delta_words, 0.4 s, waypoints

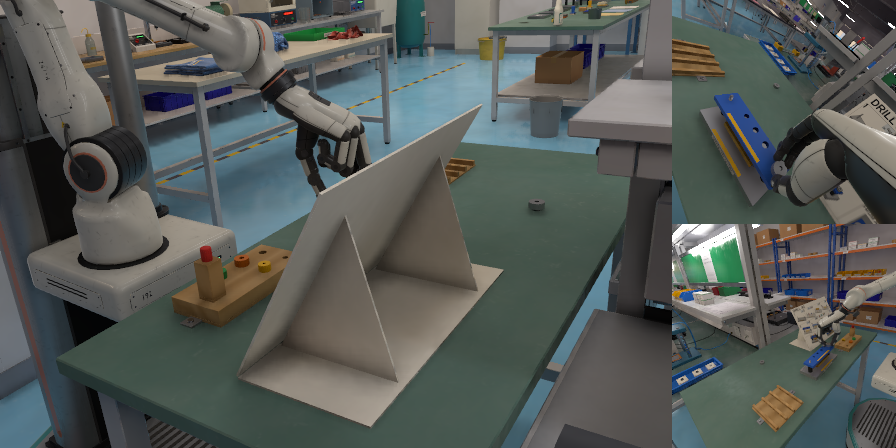R -26 365 1072, -1 100 0, 100 1 -9, 19, tips 20 43 176, 34 84 178, 9 83 177, -14 58 82, -31 58 73. Base. Camera 465, -3 37 93, 100 7 0

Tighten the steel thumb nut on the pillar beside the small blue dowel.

R up 1 cw 12 close 14t504525492i498488496m499489495r500502497l500500499 B500500500
